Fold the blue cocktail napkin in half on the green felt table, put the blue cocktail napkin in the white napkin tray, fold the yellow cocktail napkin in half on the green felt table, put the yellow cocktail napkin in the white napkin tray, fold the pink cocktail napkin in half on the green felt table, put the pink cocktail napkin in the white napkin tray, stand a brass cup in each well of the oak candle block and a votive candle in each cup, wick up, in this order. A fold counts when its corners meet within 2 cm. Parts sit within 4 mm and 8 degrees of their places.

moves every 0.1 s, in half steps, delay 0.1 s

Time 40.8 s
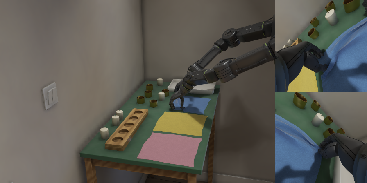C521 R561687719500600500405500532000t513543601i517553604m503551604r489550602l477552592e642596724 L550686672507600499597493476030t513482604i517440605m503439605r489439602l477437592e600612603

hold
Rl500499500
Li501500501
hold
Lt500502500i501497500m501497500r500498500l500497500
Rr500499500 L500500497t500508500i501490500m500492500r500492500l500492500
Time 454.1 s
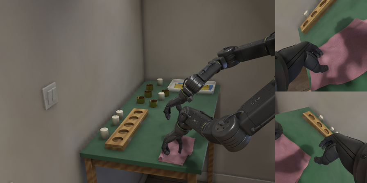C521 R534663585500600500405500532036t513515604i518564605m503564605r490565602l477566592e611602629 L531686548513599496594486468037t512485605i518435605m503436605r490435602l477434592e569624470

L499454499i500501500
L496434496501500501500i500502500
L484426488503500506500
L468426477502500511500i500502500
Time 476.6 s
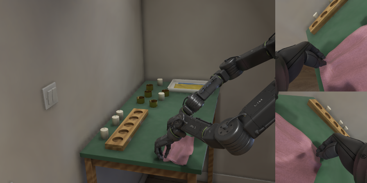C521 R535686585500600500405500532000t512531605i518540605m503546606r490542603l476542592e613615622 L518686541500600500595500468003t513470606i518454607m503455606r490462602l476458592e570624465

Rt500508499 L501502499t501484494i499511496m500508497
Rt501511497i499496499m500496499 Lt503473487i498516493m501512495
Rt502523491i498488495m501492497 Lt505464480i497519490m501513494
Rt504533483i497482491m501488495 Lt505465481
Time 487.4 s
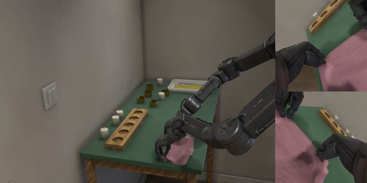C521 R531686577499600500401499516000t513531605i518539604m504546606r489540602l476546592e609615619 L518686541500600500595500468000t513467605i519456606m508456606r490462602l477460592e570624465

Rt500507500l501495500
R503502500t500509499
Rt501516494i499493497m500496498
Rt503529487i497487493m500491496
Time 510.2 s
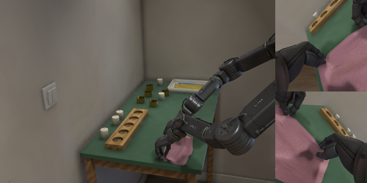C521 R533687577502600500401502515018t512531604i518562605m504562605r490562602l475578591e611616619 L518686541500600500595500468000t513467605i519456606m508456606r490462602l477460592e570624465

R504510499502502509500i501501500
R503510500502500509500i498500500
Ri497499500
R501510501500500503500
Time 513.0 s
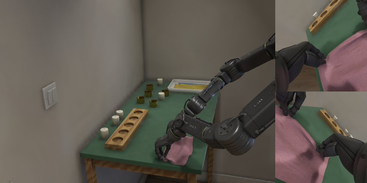C521 R534686577497600501401496516000t512546601i520541605m503548604r490539602l477559592e613617620 L518686541500600500595500468000t513467605i519456606m507456606r490462602l477460592e570624465

R506504500t505520487i497483491l501487500
hold
R506506503
hold
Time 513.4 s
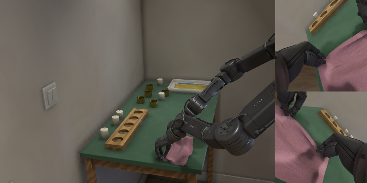C521 R534686576497600501401497516000t511547601i518540605m504548605r490539602l477542592e613617620 L518686541500600500595500468000t513467605i519456606m508456606r490462602l477460592e570624465

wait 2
R503496500
R504492502500500497500
R504484502499500496500
R503478500500500494500
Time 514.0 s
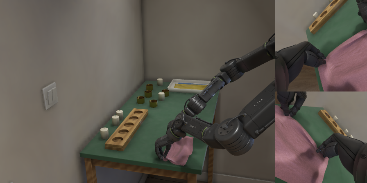C521 R534686577497600501401497516000t511547601i518539604m504548605r490539602l477541592e613617620 L518686541500600500595500468000t513467605i519456606m508456606r490462602l477460592e570624465

R503478500
R501482499500500497500
R501488499
hold
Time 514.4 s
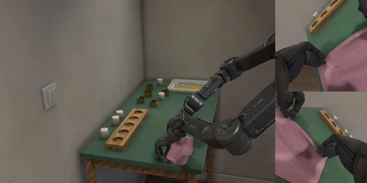C521 R535683577500600501401499516000t511547601i518539604m504548605r490539602l477541592e612616621 L518686541500600500595500468000t513467605i519456606m508456606r490462602l477460592e570624465

hold
hold
Rt505520488r500501500
Rt504510494i499494496m500497498r499506501l498506501
Rt502488503i501510500m500506500r499515501l498513501
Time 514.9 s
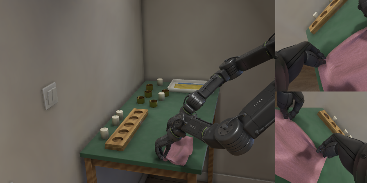C521 R535682577500600500401500516000t511547601i518539604m504548605r490539602l477541592e612615621 L518686541500600500595500468000t513467605i519456606m508456606r490462602l477460592e570624465

Rt501476504i502521501m500508500r500520500l500521500
Rt501470505i502518502m500512502l501516499
Rt501474504i502516502m500509501r501509499
Rt500488500i500508500r500504499l501504499
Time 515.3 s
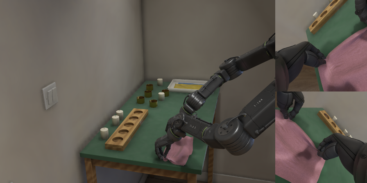C521 R535682577500600500401500516014t511529604i519554605m503556605r489557603l476559593e612615621 L518686541500600500595500468000t513467605i519456606m508456606r490462602l477460592e570624465

Ri499504500r500502500
Rt501499500
hold
Ri499500500m500499500
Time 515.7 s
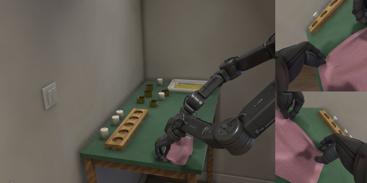C521 R535682577500600500401500516032t512517605i519561605m503562605r489561602l477563592e612615621 L518686541500600500595500468000t513467605i519456606m508456606r490462602l477460592e570624465

Rt501501500
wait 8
R500498503
R495498507
R492500512
R489502515500500503500
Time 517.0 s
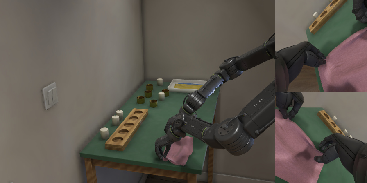C521 R534682577500600500401500516031t513518605i518561605m503561605r489561602l477563592e612615621 L518686541500600500595500468000t513467605i519456606m508456606r490462602l477460592e570624465

R488504516
R489508515
R492512512
R497516508
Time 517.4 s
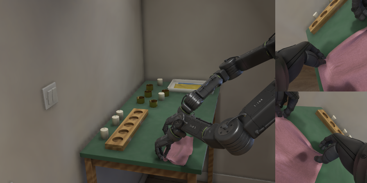C521 R532683580499600500401499516031t513518605i518561605m503561605r489561602l477563592e612615621 L518686541500600500595500468000t513467605i519456606m508456606r490462602l477460592e570624465

R500514503
R501512501
hold
hold
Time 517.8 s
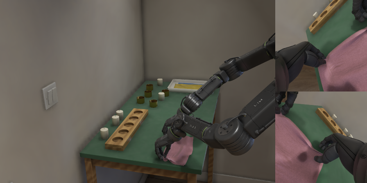C521 R531686581499600500401499516031t513518605i518561605m503561605r489561602l477563592e612616621 L518686541500600500595500468000t513467605i519456606m508456606r490462602l477460592e570624465

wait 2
R500500500t500506500i500496500m500495500r500494500l500495500
hold
R500502500t500506500i500496500m500494500r500494500l500495500
R500500500t500505500i500496500m500494500r500494500l500495500
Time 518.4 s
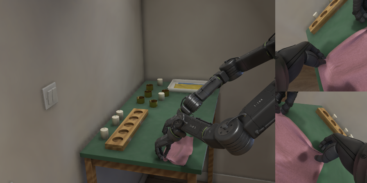C521 R531686581499600500401499516024t513522605i518559605m503557606r489557602l477559592e612616620 L518686541500600500595500468000t513467605i519456606m508456606r490462602l477460592e570624465

R500500500t500505500i500496500m500494500r500494500l500495500
Rt500506499i500496500m500494499r500494500l500495500
Rt500506499i500496500m500494499r500494500l500495500
Rt500506500i500496500m500495500r500494500l500495500
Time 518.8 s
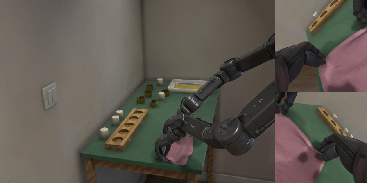C521 R531686581499600500401499516013t513526605i518554605m503550605r489550603l477554592e612616620 L518686541500600500595500468000t513467605i519456606m508456606r490462602l477460592e570624465

Ri500495500m500496500r500494500l500495500
Rt500504500i500495500m500496500r500494499l500495500
Rt500506500i500495500m500495500r500494499l500495500
Rt500506500i500495500m500495500r500495500l500495500
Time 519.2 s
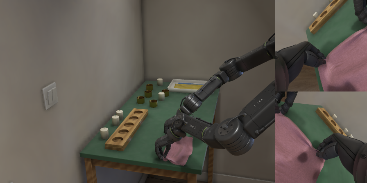C521 R531686581499600500401499516003t513531605i518549605m503545605r489543602l476547592e612616620 L518686541500600500595500468000t513467605i519456606m508456606r490462602l477460592e570624465

Rt500507499i500495500m500494499l500494500
Rt500508499i500494499m500496499
Rt500505498i500493498m500498498
Rt500507498i499495498m501497498
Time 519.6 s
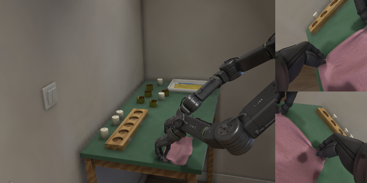C521 R531686581499600500401499516000t512532606i518546606m503543607r489538603l476541592e612616620 L518686541500600500595500468000t513467605i519456606m508456606r490462602l477460592e570624465

Rt502520494i498490497m501492497
Rt503532486i498484493m501488495
Rt505540479i498479490m501486493
hold
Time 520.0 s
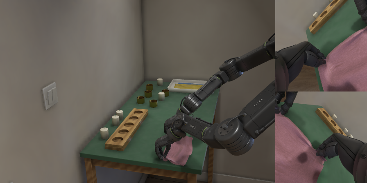C521 R531686581499600500401499516000t512533606i517544606m502544607r489538603l476540592e612616620 L518686541500600500595500468000t513467605i519456606m508456606r490462602l477460592e570624465

Rm503486493
hold
Rt504538480
R501498499 L500496500
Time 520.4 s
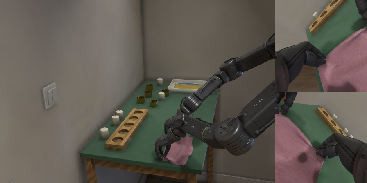C521 R531686581499600500401499516000t513534606i517544606m503543607r489538603l476540592e612616620 L518686541500600500595500468000t513467605i519456606m508456606r490462602l477460592e570624465

R501492499 L499490501
R499482499499500499500 L496478501
R496468498 L494466503
R494458500500500497500e488476508 L493456504
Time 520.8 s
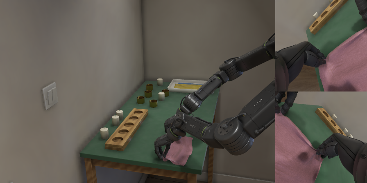C521 R531685581499600500401499516000t513536606i518545606m502540606r489538603l476540592e612616621 L518685541500600500595500468000t513467605i519456606m508456606r490462602l477460592e569624465

R496452501e488472511 L494452503i497520491
R497452500 L496450504
R499452501 L497450503
R499454501 L497452503
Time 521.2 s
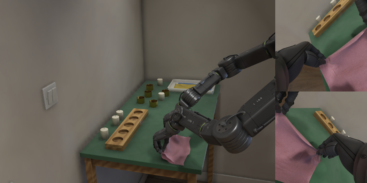C521 R530678581500600500401500516000t514536606i518545606m502540606r489538603l476540592e610612622 L516678541500600500595500468000t512467605i518457606m508456606r490462602l477460592e568621464

R499454501 L497454500
R499460501 L499460501
R500468500 L501470499
R500478500 L503480500
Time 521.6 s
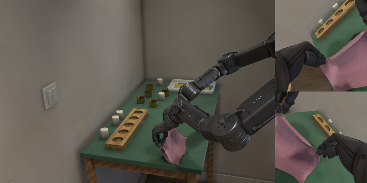C521 R529671581500600500401500516000t514536606i518545606m502540606r489538603l476540592e610609624 L515671542500600500595500468000t512467605i518457606m507456606r490462602l477460592e566619463

L503488500
hold
hold
hold
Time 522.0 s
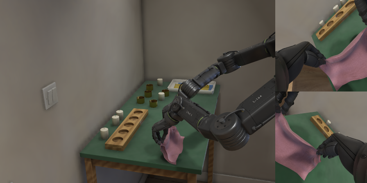C521 R529668581500600500401500516000t514536606i518545606m502540606r489538603l476540592e610608625 L516668542500600500595500468000t512467605i518457606m507456606r490462602l477460592e566618463

hold
L501498499
hold
hold
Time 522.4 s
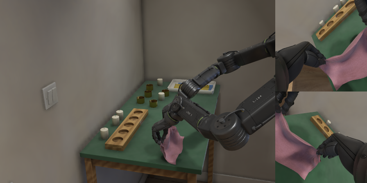C521 R529668581500600500401500516000t514536606i518545606m502540606r489538603l476540592e610608625 L516668542500600500595500468000t512467605i518457606m508456606r490462602l477460592e566618463

hold
hold
hold
hold
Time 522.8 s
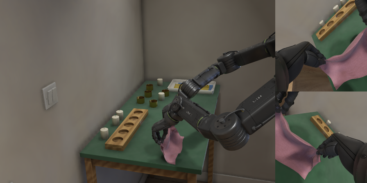C521 R529668581500600500401500516000t514536606i518545606m502540606r489538603l476540592e610608625 L515668542500600500595500468000t512467605i518457606m508456606r490462602l477460592e566618463

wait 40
R506486497499502501500 L504486499501502501500
R512472495499504501500 L504474496501506501500
R519454488500508500500 L506454492501510501500
R525440483500512500500e494478508 L508442488500512500500
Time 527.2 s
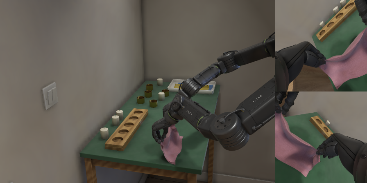C521 R530666581500600500401500517000t514536606i518545606m502540606r489538603l476540592e610608625 L516666541500600500594500466000t512467605i518457606m508456606r490462602l477460592e565618462

R531434474500516500500 L509436483500514500500
R535436468500518500500e484470504 L511438479500518500500e487464465
R540444461500520500500e476462498 L512444472500520500500
R544452454500520500500e468448494 L516452467500522500500
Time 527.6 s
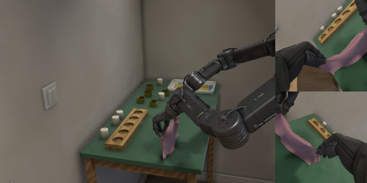C521 R535656577500600500403500526000t514536606i518545606m502540606r489538603l476540592e609604627 L517656539499600501591501458000t512467605i518457606m508456606r490462602l477460592e564613457

R546458444500522500500e454430483 L517458462500522500500
R546464438500522500500e440402471 L519464458500522500500
R546470438500522497500e432380456 L519470455499522499500
R546474438500522497500e433370442 L519476453499522499500
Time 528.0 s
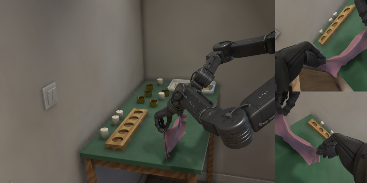C521 R542649567499600499407499537000t514536606i518545606m502540606r489538603l476540592e603594625 L519649533499600501585501447000t511467605i518458606m508456606r490462602l477460592e564608449

R545478440501520499500e437380425 L519480453500522500500
R544482438501520499500e446394411 L522482453500520500500
R542486439501520499500e456414410 L522488456500518500500
R539490445501518499500e465428415 L519490458500516500500
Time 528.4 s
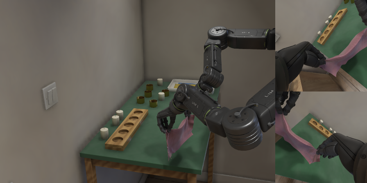C521 R549646557499600499412500547000t514536605i518546607m503540606r489538603l476540592e593574615 L522646525499600500578501437000t511467605i518458606m508456606r490462602l477460592e567604440

R532494455501514499500e475450428 L517494465500514500500
R524496467501510499500e484464447 L514496474500510500500
R515498481e490480463 L511498485499506499500
R509500492499504499500
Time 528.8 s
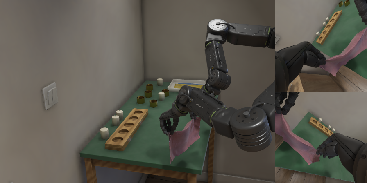C521 R553645550499600500416499554000t514536605i518546607m503539606r489538603l476540592e588565602 L524645519499600501573501431000t511467605i518458606m508456606r490462602l477460592e570600433

R504498499
hold
R503498500500500500500
hold
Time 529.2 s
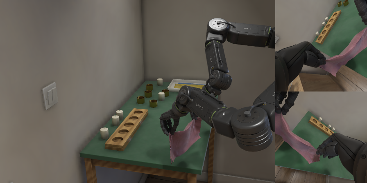C521 R554645549500600500417500555000t514536605i518546607m503539606r489538603l476540592e587563600 L525645518500600500572500431000t511467605i518458606m508456606r490462602l477460592e570600432

hold
hold
L503500503
hold
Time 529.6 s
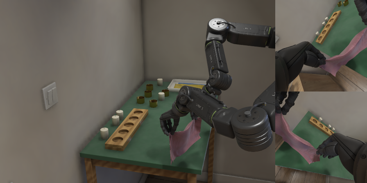C521 R554645549500600500417500555000t514537605i518546607m503539606r489538603l476540592e587564600 L525645518500600500572500431000t511467605i518458606m508456606r490462602l477460592e570600432

hold
hold
hold
hold
hold
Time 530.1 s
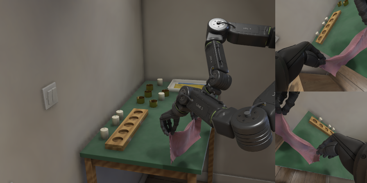C521 R554645549500600500417500555000t514537605i518546607m503539606r489538603l476540592e587564600 L525646519500600500572500431000t511467605i518458606m508456606r490462602l477460592e570600432

hold
hold
hold
hold
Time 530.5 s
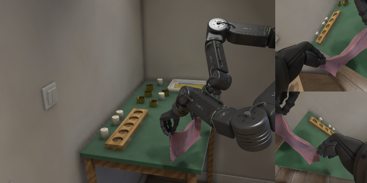C521 R554645549500600500417500555000t514537605i518546607m503539606r489538603l476540592e587564600 L525646518500600500572500431000t511467605i518458606m508456606r490462602l477460592e570600432

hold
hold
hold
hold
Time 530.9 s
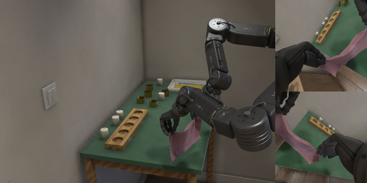C521 R554645549500600500417500555000t514537605i518546607m503539606r489538603l476540592e587564600 L525646518500600500572500431000t511467605i518458606m508456606r490462602l477460592e570600432

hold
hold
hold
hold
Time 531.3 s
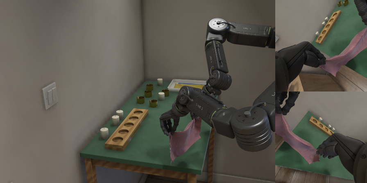C521 R554645549500600500417500555000t514536605i518546607m503539606r489538603l476540592e587564600 L525646518500600500572500431000t511467605i518458606m508456606r490462602l477460592e570600432

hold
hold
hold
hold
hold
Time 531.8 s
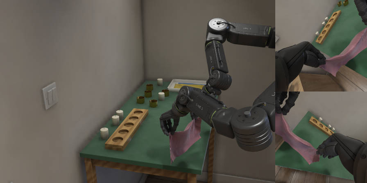C521 R554645549500600500417500555000t514537605i518546607m503539606r489538603l476540592e587564600 L525646518500600500572500431000t511467605i518458606m508456606r490462602l477460592e570600432

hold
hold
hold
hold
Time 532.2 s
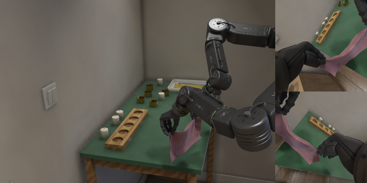C521 R554645549500600500417500555000t514536605i518546607m503539606r489538603l476540592e587564600 L525646518500600500572500431000t511467605i518458606m508456606r490462602l477460592e570600432

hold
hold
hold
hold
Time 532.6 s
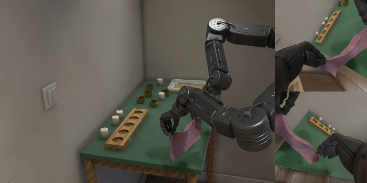C521 R554645549500600500417500555000t514536605i518546607m503539606r489538603l476540592e587564600 L525646518500600500572500431000t511467605i518458606m508456606r490462602l477460592e570600432

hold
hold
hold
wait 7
B502499498
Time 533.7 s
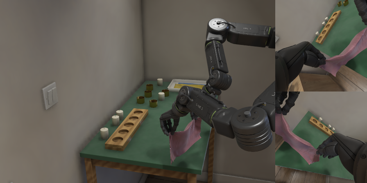C521 R554645549500600500417500555000t514536605i518546607m503539606r489538603l476540592e587564600 L525646518500600500572500431000t511467605i518458606m508456606r490462602l477460592e570600432

B506496491
B513491481
B520486471
B527481462
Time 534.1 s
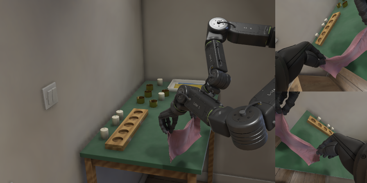C521 R553645553500600500418500557000t514536605i518546607m503539606r489538603l476540592e587564605 L523645524500600501570501429000t511467605i518458606m508456606r490462602l477460592e566600438

B532477454
B537473446
B542469438
B546466432
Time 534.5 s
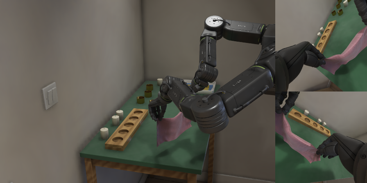C521 R548646582500600500427500568000t514537605i518546607m503539606r489538603l476540592e590564627 L515646557500600500560500420000t511467605i518458606m508456606r490462602l477460592e546600465

B549463428
B551461424
B553460421
B553460420
